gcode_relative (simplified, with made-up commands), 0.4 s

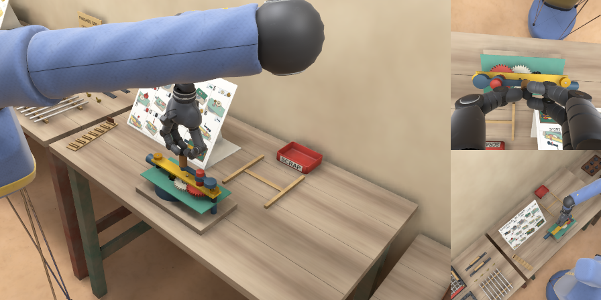R 543 -232 171, -1 4 -100, -14 99 4, 6, tips 0 -17 159, 15 11 160, -15 13 160. Base. Camera -59 -1086 889, 55 62 -56, 76 -65 4

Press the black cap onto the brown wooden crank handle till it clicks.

G91 G1 X0.2 Y-0.3 Z-1.1 A0.0 B0.0 C0.0 S0.0
